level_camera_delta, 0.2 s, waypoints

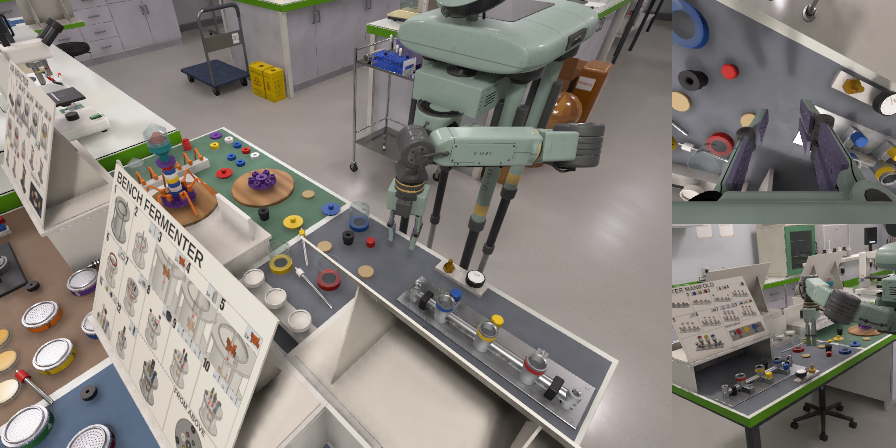R 151 623 654, 0 100 -1, 93 -1 -38, 40. Base. Camera 729, -1 66 75, 100 2 0

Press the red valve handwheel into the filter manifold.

R466514542501491501500
